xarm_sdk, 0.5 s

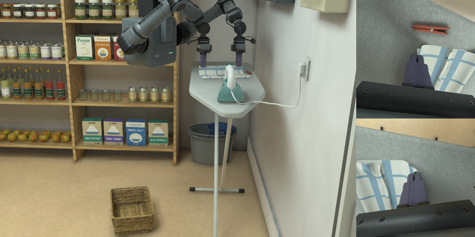R 276 122 931, 2 -2 -100, -78 62 -3, 2. L 433 261 930, 2 -3 -100, 66 -75 3, 2. Base. Camera 1482 -1874 1383, -54 78 -32, 82 57 1
right.set_servo_cartesian([276.2, 121.8, 930.8, -178.2, -0.3, -128.4])
right.set_gripper_position(15)
left.set_servo_cartesian([433.5, 260.9, 930.2, 178.0, 0.0, 41.6])
left.set_gripper_position(15)
base.move(0.0, 0.0, 0.0)

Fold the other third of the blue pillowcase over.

right.set_servo_cartesian([302.2, 93.2, 956.2, -178.2, -0.4, -128.5])
right.set_gripper_position(0)
left.set_servo_cartesian([459.2, 232.0, 955.8, 178.0, 0.0, 41.6])
left.set_gripper_position(0)
